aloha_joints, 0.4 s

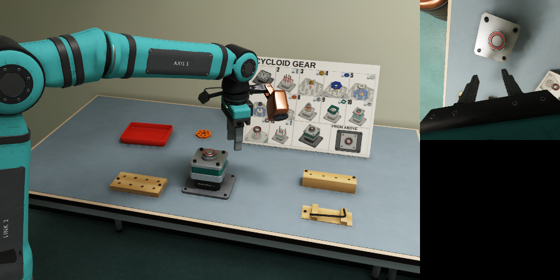R joints 44 8 97 0 75 22, 540 -462 157, 0 1 -100, 91 41 0, 51. Camera -499 -557 749, 86 14 -49, 15 -99 -1
[0.769, 0.131, 1.701, 0.005, 1.313, 0.383, 0.46]

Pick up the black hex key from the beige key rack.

[0.786, 0.141, 1.689, 0.002, 1.307, 0.402, 0.46]
